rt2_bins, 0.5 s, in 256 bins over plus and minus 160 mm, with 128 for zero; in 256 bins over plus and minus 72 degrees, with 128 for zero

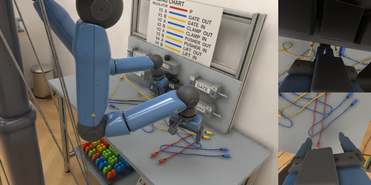R 401 -319 130, 32 12 -94, 35 -94 0, 94. L 635 47 69, 34 0 -94, 1 -100 0, 11. Base. Camera -240 -741 702, 59 65 -48, 77 -64 8

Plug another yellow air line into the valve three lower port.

0 128 128 128 128 128 128 0 138 129 127 128 128 128 255 127 128 128
